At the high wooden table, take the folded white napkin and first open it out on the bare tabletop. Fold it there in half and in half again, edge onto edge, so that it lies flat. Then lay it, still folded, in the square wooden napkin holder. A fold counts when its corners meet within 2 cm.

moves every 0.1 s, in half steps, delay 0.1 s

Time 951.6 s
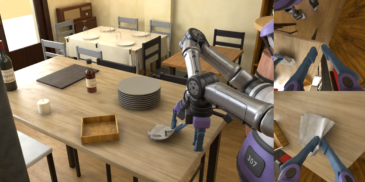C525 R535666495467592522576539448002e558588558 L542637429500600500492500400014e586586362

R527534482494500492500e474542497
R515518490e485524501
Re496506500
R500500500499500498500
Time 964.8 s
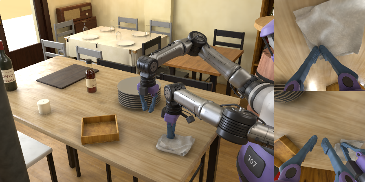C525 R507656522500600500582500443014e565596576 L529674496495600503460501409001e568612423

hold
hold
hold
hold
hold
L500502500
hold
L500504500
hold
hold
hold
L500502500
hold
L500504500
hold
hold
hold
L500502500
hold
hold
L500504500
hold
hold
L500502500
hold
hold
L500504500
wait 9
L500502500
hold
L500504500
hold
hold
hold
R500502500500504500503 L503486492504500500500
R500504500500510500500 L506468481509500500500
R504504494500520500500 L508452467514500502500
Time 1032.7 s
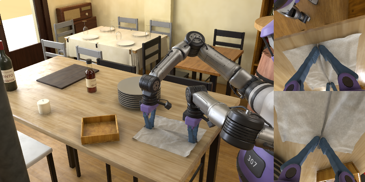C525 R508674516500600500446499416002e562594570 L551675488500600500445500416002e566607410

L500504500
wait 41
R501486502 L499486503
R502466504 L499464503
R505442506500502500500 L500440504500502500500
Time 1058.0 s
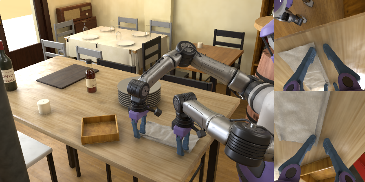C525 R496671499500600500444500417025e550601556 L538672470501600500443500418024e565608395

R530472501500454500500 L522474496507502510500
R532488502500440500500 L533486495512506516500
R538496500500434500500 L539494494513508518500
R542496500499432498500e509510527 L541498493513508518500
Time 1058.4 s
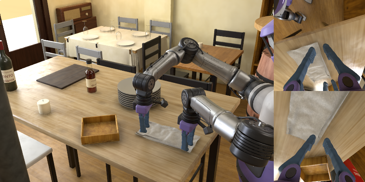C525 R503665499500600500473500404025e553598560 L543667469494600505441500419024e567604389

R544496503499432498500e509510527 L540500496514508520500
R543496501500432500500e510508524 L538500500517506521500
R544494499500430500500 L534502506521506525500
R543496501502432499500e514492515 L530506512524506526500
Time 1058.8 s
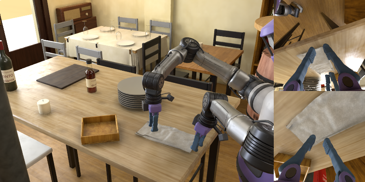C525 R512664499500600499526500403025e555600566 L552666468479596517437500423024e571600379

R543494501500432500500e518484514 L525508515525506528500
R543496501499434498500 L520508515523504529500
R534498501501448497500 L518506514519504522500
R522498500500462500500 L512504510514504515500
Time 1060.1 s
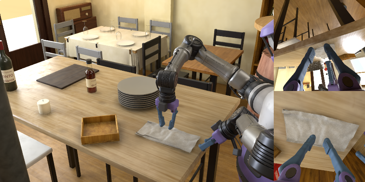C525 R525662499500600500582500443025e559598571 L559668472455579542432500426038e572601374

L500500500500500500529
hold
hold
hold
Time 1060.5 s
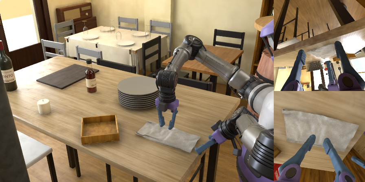C525 R525662499500600500582500443025e559598571 L559668472455579542432500426092e572601374

hold
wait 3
R496504491500498500488 L490494489498504496460
R490510478500496500500 L480486477497508493460
R483516464500496500500 L470478461495510489460
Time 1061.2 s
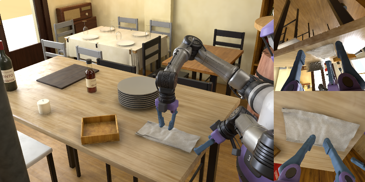C525 R524663497500600500583500444025e559598570 L558667471457580541431500428091e573600372

R479520457500496500500 L461472452493514486460
R481528460500496500500 L452472452493516486470
R484534468500496500500 L447478455494514487500
R489532481 L443488461494512487500
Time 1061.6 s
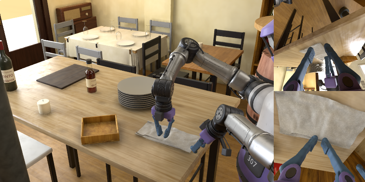C525 R520668489501600500585500447013e553599561 L549661461470586541424504435030e578601361

R495528494 L437496466495512489500
R500522500 L434500470496512491500
R501516502e495512504 L437500471496510491500e490520503
R500508500 L448500476497506493500e490514507
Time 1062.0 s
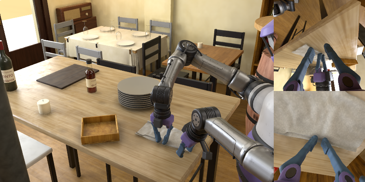C525 R519674487501600500585500447012e551601558 L534661453481590540419509442030e577607357

L463500483497504495500e491510509
L480502492
L492500497
hold
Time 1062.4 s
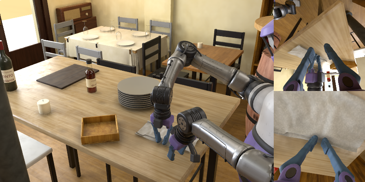C525 R519674487500600500585500447012e551602559 L528661450486591540418511444030e576609359

hold
L500500500
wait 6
R500502500
R500496500
R501486502
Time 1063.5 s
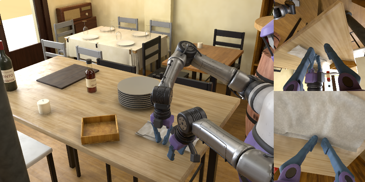C525 R519674487501600500585500447012e551602559 L528660450485591539418511444030e576609359

R503474507
R511468517
R520474532
R528484544
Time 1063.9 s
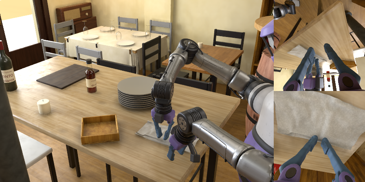C525 R521668490500600500585500447013e553600561 L528660450485591540418511444030e576609359

R525492541
R517494530500500500500
R509498514
R502500504
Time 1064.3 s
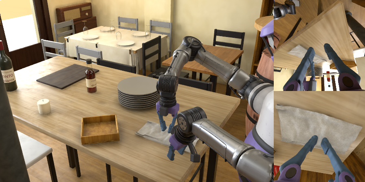C525 R526666498500600500585500447013e558599569 L528660450485591540418511444030e576609359

hold
hold
R500504500500500500540
R501506502500500500540
R503510501500500500540e503492496
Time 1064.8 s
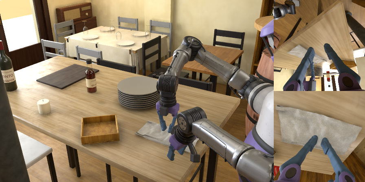C525 R526667498500600500585500447013e558599570 L528660450485591539418511444030e576609359

R502514499500500500540e504486494
R500516500500500500518
R498516501
R498516501
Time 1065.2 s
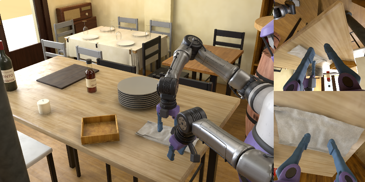C525 R526670498500600500585500447059e559598569 L528660450485591540418511444030e576609359

R500516500
R502514499
R500510500
R500508500
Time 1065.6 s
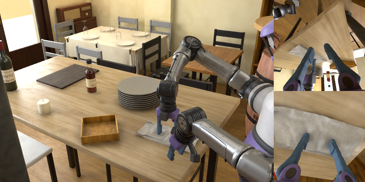C525 R526673498500600500585500447060e558599569 L528660450485591539418511444030e576609359

R500508500
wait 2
R500508500500500500490
R500508500500500500490
R500506500500500500490
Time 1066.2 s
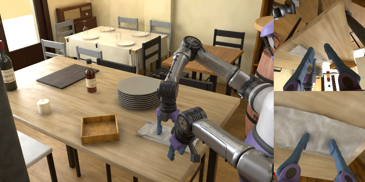C525 R526674498500600500585500447060e558599569 L528660450485591539418511444030e576609359

R498506501502500499490
R498506501502500499490
R501508502500500500490
R501506502500500500490
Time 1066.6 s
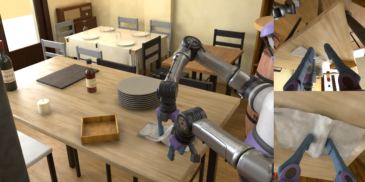C525 R526674498500600500585500447037e558599569 L528660450485591540418511444030e576609359

R499506503500500500490
R498506501500500500490
R500508500500500500490
R500506500502500499490
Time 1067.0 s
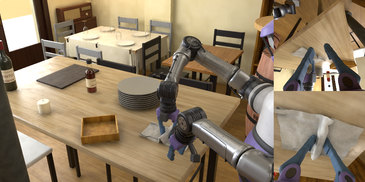C525 R526674498500600500585500447017e558599569 L528660450485591539418511444030e576609359

R501506502502500499492
R501506502500500500495
hold
R500504500499500498495
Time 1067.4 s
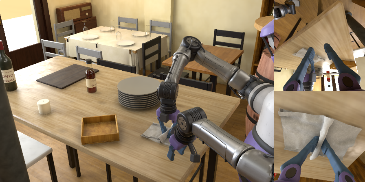C525 R526674498500600500585500447003e558599569 L528660450485591540418511444030e576609359

R500506500
hold
hold
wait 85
R498488501
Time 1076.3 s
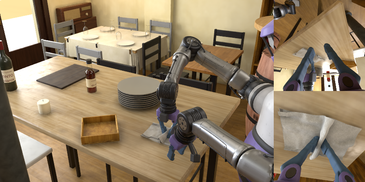C525 R526674498500600500585500447002e558599569 L528660450485591539418511444030e576609359

R498474501
R496456502
R494440505
R486434509
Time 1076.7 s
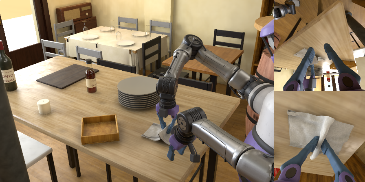C525 R525667498500600500585499447002e559597569 L528660450485591539418511444030e576609359

R481436511
R474442515
R468444518e504492500
R468446520e504494498
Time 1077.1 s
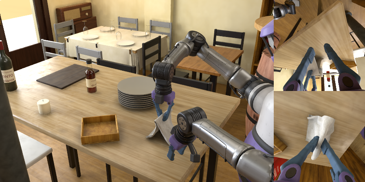C525 R520653501501600499585499447002e562593570 L528660450485591540418511444030e576609359

R469448519e503492496
R474458515
R481472511
R491486504
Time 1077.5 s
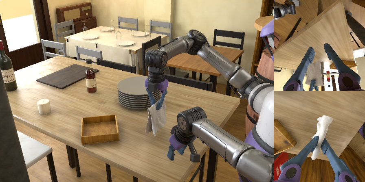C525 R514643505501600499585499447002e562592569 L528660450485591539418511444030e576609359

R498496501
R500500500
hold
hold
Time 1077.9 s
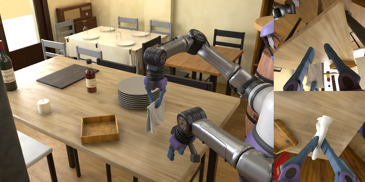C525 R514642506501600500585499447002e563591569 L528660450485591539418511444030e576609359

hold
hold
hold
hold
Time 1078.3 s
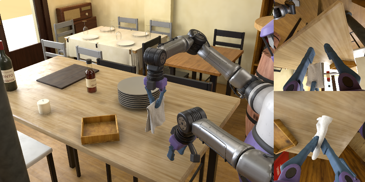C525 R514642506501600500585499447002e563591569 L528660450485591539418511444030e576609359

hold
hold
hold
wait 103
R495512503502500504500
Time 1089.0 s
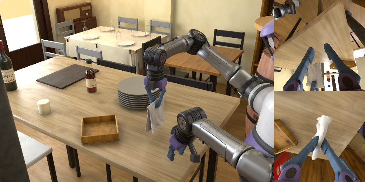C525 R514642506501600500585499447002e563591569 L528660450485591539418511444030e576609359

R491524504503500507500
R501534502507500510500
R514540493509500514500
R529534482511498517500
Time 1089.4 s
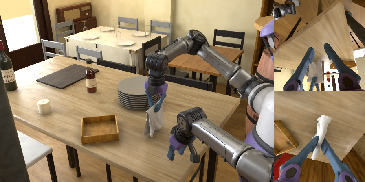C525 R513648506495600504585506447002e563592569 L528660450485591539418511444030e576609359

R539526475511500517500
R543528475511500517500
R541534475511500517500
R538536477509500518500e493490477
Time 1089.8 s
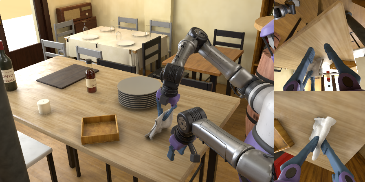C525 R522655500481597512583523449002e563589567 L528660450485591540418511444030e576609359

R536538478509500518500
R536542478511500517500e484494463
R534540479510500515500e474508464
R532542480506500508500e463534474
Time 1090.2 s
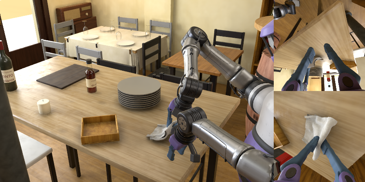C525 R530664495468593520579538451002e561586560 L528660450485591539418511444030e576610359

R532544482e457554485
R526538485e463556492
R517526489e473546495
R510514493e486526498
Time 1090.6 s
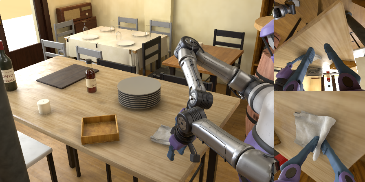C525 R536672492466592522578540452002e552596556 L528660450485591539418511444030e576609359

hold
hold
hold
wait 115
R502492499496500497534
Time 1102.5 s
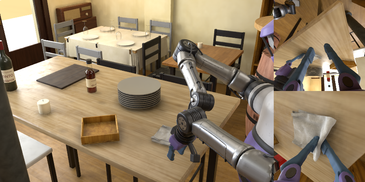C525 R537673491466592521578540452002e551599556 L528660450485591539418511444030e576609359

R504486498496500495500
R504488498497500493500
R505494497496500491500e508492507
R510502493489500483500e511490513
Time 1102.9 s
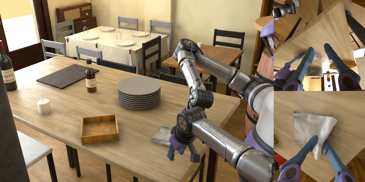C525 R537671491469593519579536451021e552599557 L528660450485591539418511444030e576609359

R515506490486500476500e508502521
R519506489482500473500e507506523
R521506488482500471500e509504522
R521506488485500474500
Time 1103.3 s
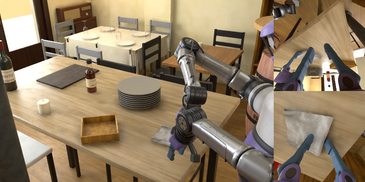C525 R541672489485598509583518448036e554598561 L528660450485591540418511444030e576609359

R521506488488500479500e496526515
R521504488492500488500e495522507
R517504489
R512504492
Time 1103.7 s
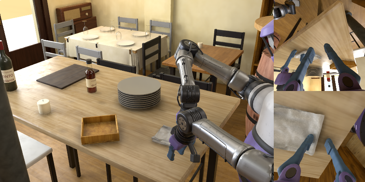C525 R545673486500600500585500447036e554602564 L528661450485591539418511444030e576610359

R505506497
R502506499
hold
hold
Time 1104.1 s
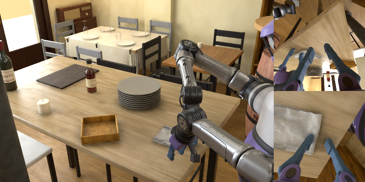C525 R547673485500600500585500447036e553602563 L528660450485591539418511444030e576610359

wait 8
R501502502
R501486502
R498468501499504498500
R493462503500524500500
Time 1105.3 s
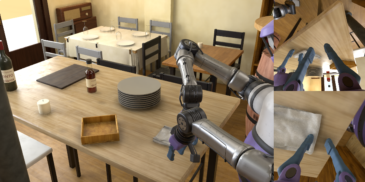C525 R547671485500600500585500447036e554601563 L528660450485591539418511444030e576610359

R490468507500548500500e511486508
R488480508500566500500e510488506
R487490506500574500500e509486505
R487494506500576500500
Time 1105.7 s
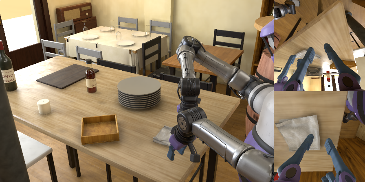C525 R544665487500600500557500418036e556598565 L528660450485591539418511444030e576609359

R488494508500576500500
R486494509500576500500
R484492508500576500500e508488503
R486492507500576500500e508490503
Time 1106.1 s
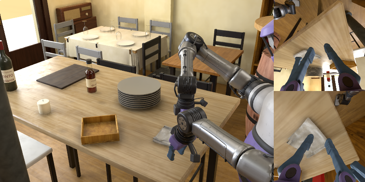C525 R541664488500600500502500400036e559593565 L528660450485591539418511444030e576609359

R486494509500574500500e510488502
R490494507500560500500
R494496505500544500500
R496498502500522500500
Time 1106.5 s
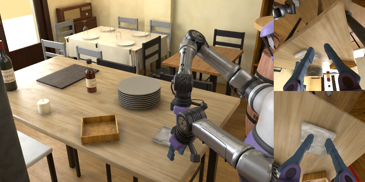C525 R539662490500600500453500412036e560591565 L528660450485591539418511444030e576610359

R498500501500506500500
hold
hold
R486504509500500500520
R468506518
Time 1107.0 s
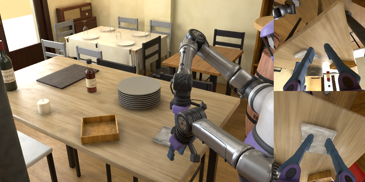C525 R539662490500600500447500415036e561590565 L528660450485591539418511444030e576609359

R450508529
R438512537
R439522539
R447532532e489530510
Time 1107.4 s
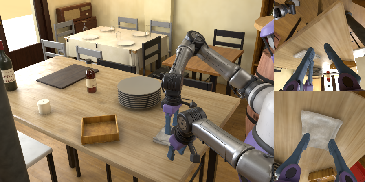C525 R528664496500600500447500415056e561593568 L528660450485591539418511444030e576609359

R466538521
R485536510
R495522503
hold
